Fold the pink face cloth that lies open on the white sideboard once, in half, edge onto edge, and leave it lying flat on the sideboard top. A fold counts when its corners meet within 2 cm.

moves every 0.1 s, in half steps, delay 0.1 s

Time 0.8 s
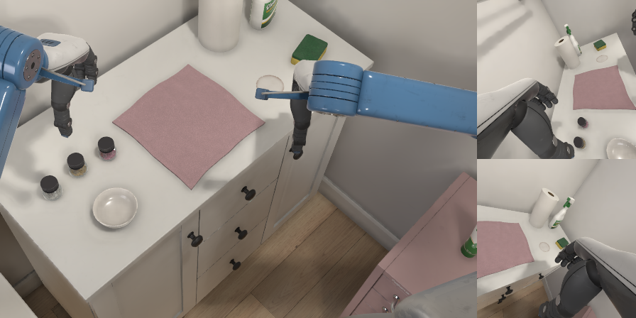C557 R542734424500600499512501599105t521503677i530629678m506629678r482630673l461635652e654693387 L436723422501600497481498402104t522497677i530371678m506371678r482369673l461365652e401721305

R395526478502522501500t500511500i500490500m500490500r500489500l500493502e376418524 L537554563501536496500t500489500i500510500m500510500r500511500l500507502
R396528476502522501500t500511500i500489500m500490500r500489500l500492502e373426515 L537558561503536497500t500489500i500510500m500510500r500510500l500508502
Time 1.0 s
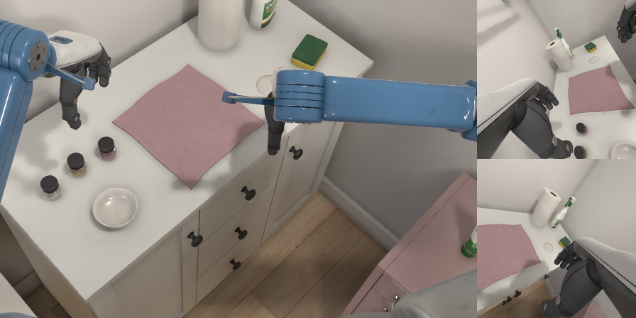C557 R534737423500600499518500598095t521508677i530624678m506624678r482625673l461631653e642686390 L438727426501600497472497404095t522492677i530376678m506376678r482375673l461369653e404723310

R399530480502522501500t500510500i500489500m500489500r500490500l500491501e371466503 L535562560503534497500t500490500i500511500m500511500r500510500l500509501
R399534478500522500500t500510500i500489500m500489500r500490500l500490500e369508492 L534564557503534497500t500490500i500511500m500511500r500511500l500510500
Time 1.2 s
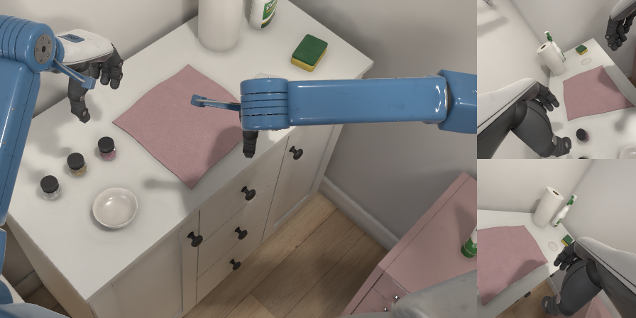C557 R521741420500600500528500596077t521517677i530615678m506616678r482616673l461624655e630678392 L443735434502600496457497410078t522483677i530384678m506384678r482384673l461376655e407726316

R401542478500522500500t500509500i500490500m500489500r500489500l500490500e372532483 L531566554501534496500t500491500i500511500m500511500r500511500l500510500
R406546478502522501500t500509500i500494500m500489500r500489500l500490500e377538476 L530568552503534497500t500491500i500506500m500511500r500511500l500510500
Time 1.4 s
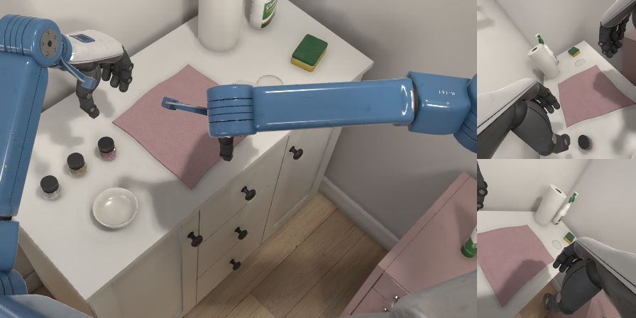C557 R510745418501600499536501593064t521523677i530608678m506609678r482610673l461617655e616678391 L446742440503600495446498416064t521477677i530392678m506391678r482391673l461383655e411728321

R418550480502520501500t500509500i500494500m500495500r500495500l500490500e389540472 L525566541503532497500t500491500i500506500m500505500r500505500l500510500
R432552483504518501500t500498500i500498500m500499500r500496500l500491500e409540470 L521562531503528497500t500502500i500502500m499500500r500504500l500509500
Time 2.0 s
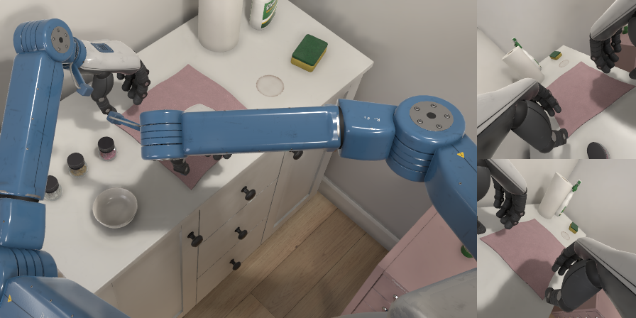C557 R492759415500600500551500586044t522534676i530598677m506599677r482600673l461603655e589689383 L451760450504600495426500433043t522466676i530403677m506400677r482400673l461397655e421732332

R501512498t499500500i500501500m500500501l500499500 L503508499502504501500t500500501i500499500m500501500l500501500
Rt500504500i500499500m500499500 Lt500496500i500501500m500501500
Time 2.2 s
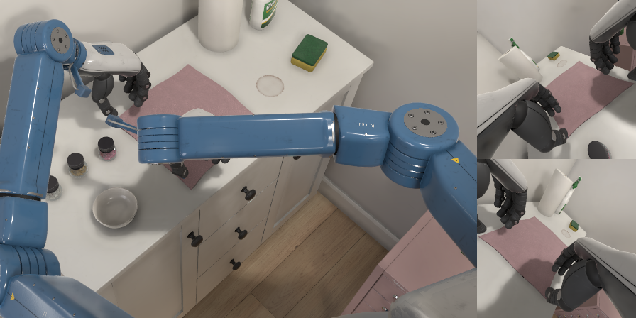C557 R491762415500600500554500584037t522538675i530595677m506598677r482600673l461603655e588692382 L451762450505600494423500436038t522462675i530404677m506402677r482400673l461397655e422732333

R501498496t500495502i500504501m500502501 Lt499505501i500496501m500498501
R503498499t500497501m500501500
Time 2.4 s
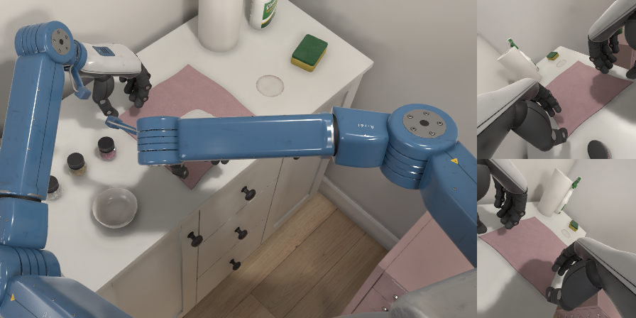C557 R491762414500600500554500584040t521536676i530597678m506599678r482600673l461603655e587693382 L451763450504600495423500436040t522464676i530403678m506401677r482400673l461397655e422732333

hold
L501498498
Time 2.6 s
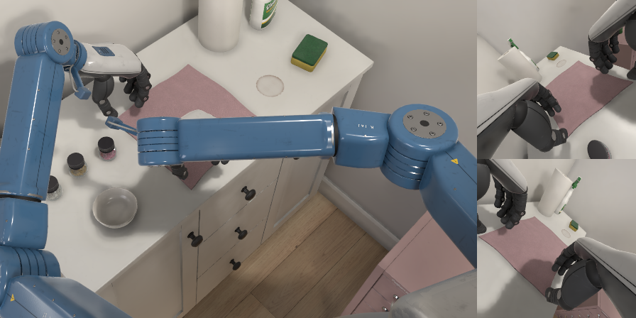C557 R491763414500600500554500584044t521534677i530599678m506600678r482600673l461603655e588693382 L451763450504600495423500436044t521466676i530401678m506400678r482400673l461397655e422732333

hold
R503496497 L501496496
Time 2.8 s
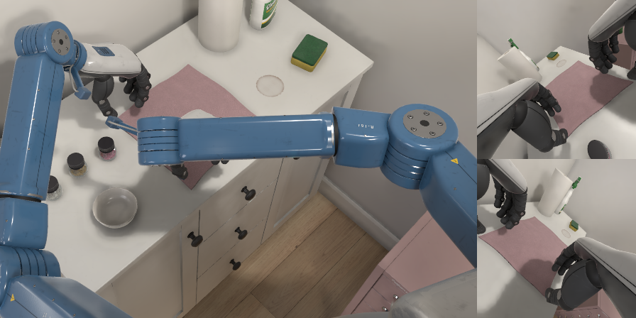C557 R491763415500600500554500584045t521533677i530599678m506600678r482600673l461603655e588693382 L451763450504600495423500436044t521466676i530401678m506400678r482400673l461397655e422732333

R504494495
L503494497
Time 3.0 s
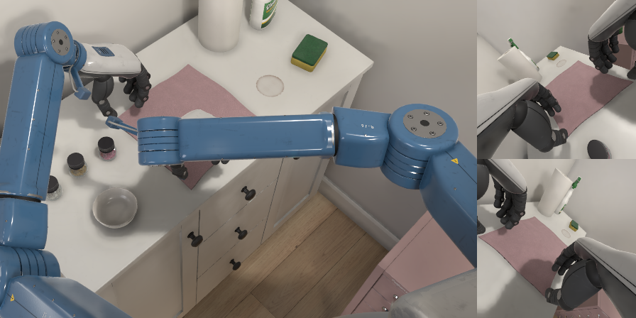C557 R491762414500600500554500584045t521533677i530599678m506600678r482600673l461603655e588693382 L451763450504600495423500436044t521466676i530401678m506400678r482400673l461397655e422733332

hold
hold
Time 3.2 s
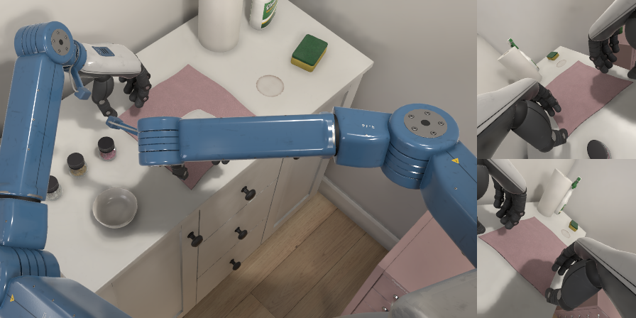C557 R491762414500600500554500584045t521533677i530599678m506600678r482600673l461603655e588693382 L451762450504600495423500436044t521466676i530401678m506400678r482400673l461397655e422733332

hold
R501518498 L503518497
R501540498 L503538497
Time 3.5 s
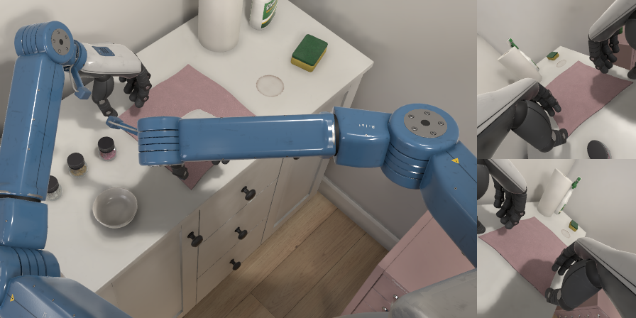C557 R491762414500600500554500584045t521533677i530599678m506600678r482600673l461603655e588693382 L451762450504600495423500436044t521466676i530401678m506400678r482400673l461397655e422732332

R501554498 L503554497
R501550498 L503550499
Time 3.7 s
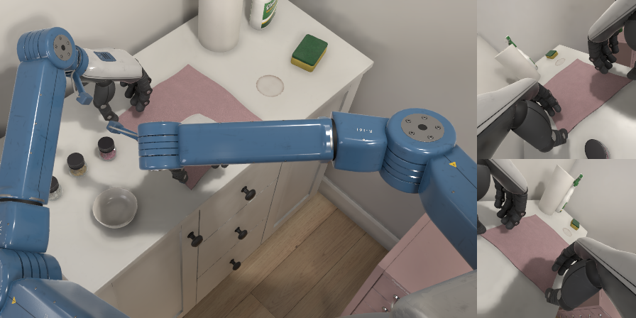C557 R491766414500600500553500584045t521533677i530599678m506600678r482600673l461603655e587695381 L451766450504600495423500436044t521466676i530401678m506400678r482400673l461397655e423734332

R501536498 L503538497
R503522497 L503522497
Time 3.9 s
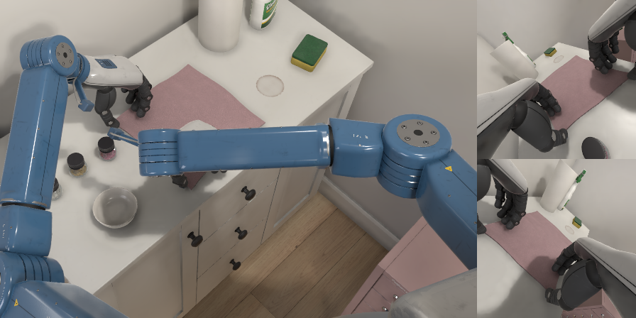C557 R491773414500600500553500584045t521533677i530599678m506600678r482600673l461603655e587698380 L451773450505600495423500436044t521466676i530401678m506400678r482400673l461397655e423736331

R503510497
L501508498
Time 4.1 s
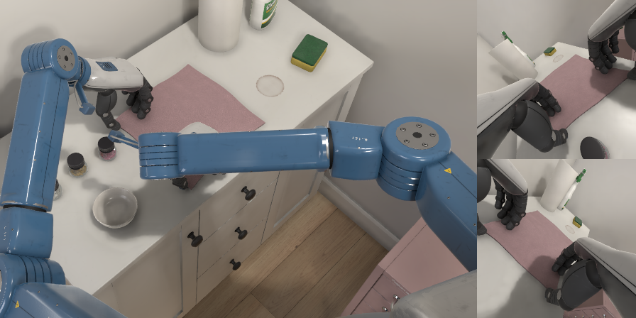C557 R491773414500600501554499584044t521533677i530599678m506599678r482600673l461603655e587699380 L452774450505600496423501436044t521466676i530401678m506401677r482400673l461397655e424736330

hold
Ri500502501
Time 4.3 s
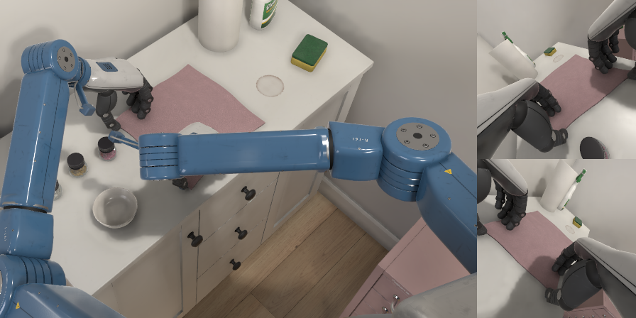C557 R491773415500600501553499585044t521533677i530599678m506599678r482600673l461603655e587699380 L452774450505600496423501436044t521466676i530401678m506401677r482400673l461397655e424737330

hold
R501508496e494500498
R501504496e498496499 Li500499500
